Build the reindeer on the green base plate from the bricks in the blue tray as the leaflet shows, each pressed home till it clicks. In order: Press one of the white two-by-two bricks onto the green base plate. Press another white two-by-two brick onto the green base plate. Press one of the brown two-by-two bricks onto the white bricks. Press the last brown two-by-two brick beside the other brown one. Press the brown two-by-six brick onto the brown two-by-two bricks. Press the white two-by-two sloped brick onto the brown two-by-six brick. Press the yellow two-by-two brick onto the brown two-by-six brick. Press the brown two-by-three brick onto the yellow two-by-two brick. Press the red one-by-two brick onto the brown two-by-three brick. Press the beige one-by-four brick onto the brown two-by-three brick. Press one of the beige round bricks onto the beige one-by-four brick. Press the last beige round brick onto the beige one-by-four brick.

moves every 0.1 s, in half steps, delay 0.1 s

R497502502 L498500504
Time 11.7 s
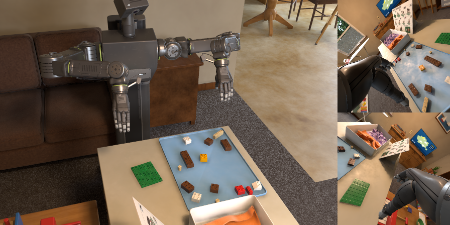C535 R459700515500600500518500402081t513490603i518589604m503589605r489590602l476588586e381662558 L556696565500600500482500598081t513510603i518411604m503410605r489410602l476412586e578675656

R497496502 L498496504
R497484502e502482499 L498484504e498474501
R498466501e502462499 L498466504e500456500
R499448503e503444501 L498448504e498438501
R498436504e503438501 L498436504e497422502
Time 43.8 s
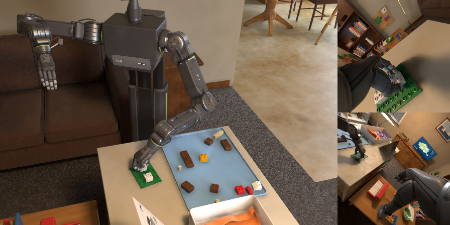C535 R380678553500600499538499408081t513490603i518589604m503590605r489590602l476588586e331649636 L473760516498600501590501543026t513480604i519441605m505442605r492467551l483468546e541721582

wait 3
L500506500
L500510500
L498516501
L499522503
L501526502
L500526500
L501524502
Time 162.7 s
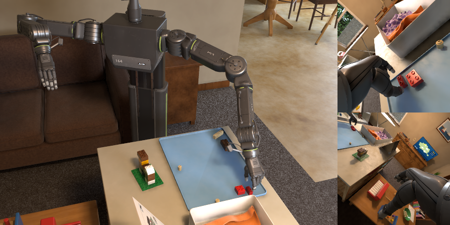C535 R380678553500600500539500408081t513490603i518589604m503590605r489590602l476588586e331649636 L583754487500600500468500595026t513487604i513434605m505463563r492466556l482467550e572671573

L502542499
L502540499
L500530500500498500500
L501518502
L501510502
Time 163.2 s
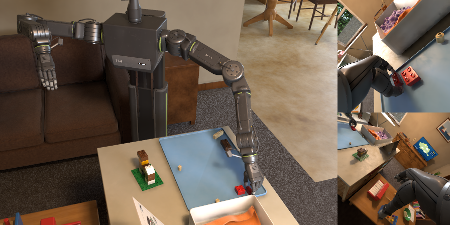C535 R380678553500600500539500408081t513490603i518589604m503590605r489590602l476588586e331649636 L584761486500600500467500595026t513487604i513434605m505463563r492466556l482467550e569675570

hold
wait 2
Li499500500
hold
hold
L501510502t500494500i500505500
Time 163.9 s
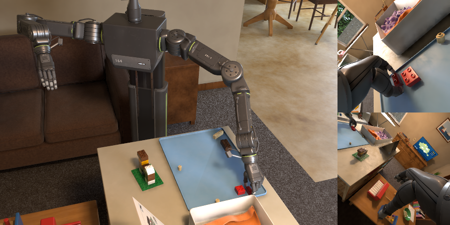C535 R380678553500600500539499408081t513490603i518589604m503590605r489590602l476588586e331649636 L584761486500600499467501594026t513487604i512435605m505463563r492466556l482467550e569676569

L503512501503500501500t500490500i500510500
Lt500495500i501505500m500500499r500500499l500500499
L502514503t501488498i502514498m500500497r500500497l501500498
Lt501481494i503522494
Lt502481494i503524493m500500497l501500498
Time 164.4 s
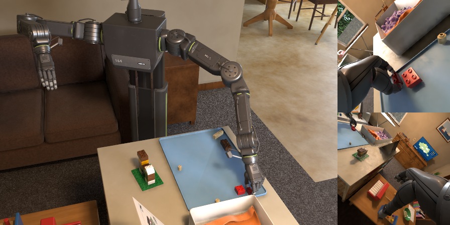C535 R379678553500600499539499408081t513490603i518589604m503590605r489590602l476588586e331649636 L584761485500600499467501594015t513478604i513438605m505463561r492466554l482467549e568676569

Lt501483495m500500497r500500498l501500498
Lr500500498
Lm500500497r500500498l500500498
Lt501483494i503524493r500500498l500500498
hold
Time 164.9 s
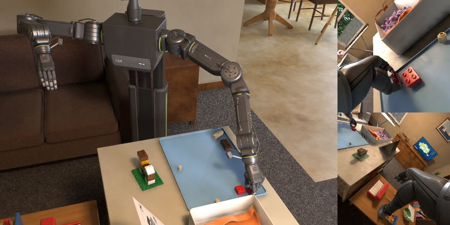C535 R380678553500600499539499408081t513490603i518589604m503590605r489590602l476588586e331649636 L584762485500600499467501594013t513477604i513439605m505463556r492466551l483467546e568676569

Li502519495m500500498r500500498l501501500
Lt502482494m500500499
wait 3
Li503517497
hold
L500510504
R503502501
hold
hold
L499490503e505482501
L495468503503502501500
